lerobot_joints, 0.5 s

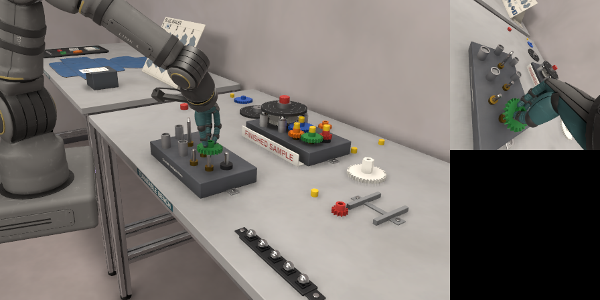R joints 57 10 37 119 41 48 -98, 433 -37 114, 1 0 -100, 64 77 1, 10, tips 13 26 104, 18 46 105, 3 51 106. Torso joints 505. Base. Camera 205 -860 457, 28 87 -40, 95 -31 0
{"j1.pos": 57.5, "j2.pos": 9.6, "j3.pos": 37.5, "j4.pos": 119.2, "j5.pos": 41.3, "j6.pos": 47.6, "j7.pos": -98.2, "grip.pos": 12, "thumb_x.pos": 13.3, "thumb_y.pos": 25.9, "thumb_z.pos": 104.5, "index_x.pos": 17.6, "index_y.pos": 46.2, "index_z.pos": 105.1, "middle_x.pos": 3.3, "middle_y.pos": 50.8, "middle_z.pos": 106.1, "t1.pos": 504.9, "forward.pos": 0.0, "left.pos": 0.0, "turn_left.pos": 0.0}

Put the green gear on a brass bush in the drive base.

{"j1.pos": 57.8, "j2.pos": 10.1, "j3.pos": 37.9, "j4.pos": 120.8, "j5.pos": 43.5, "j6.pos": 44.9, "j7.pos": -101.5, "grip.pos": 0, "thumb_x.pos": 13.4, "thumb_y.pos": 38.9, "thumb_z.pos": 100.4, "index_x.pos": 16.4, "index_y.pos": 37.9, "index_z.pos": 101.2, "middle_x.pos": 3.7, "middle_y.pos": 44.8, "middle_z.pos": 103.8, "t1.pos": 504.9, "forward.pos": 0.0, "left.pos": 0.0, "turn_left.pos": 0.0}
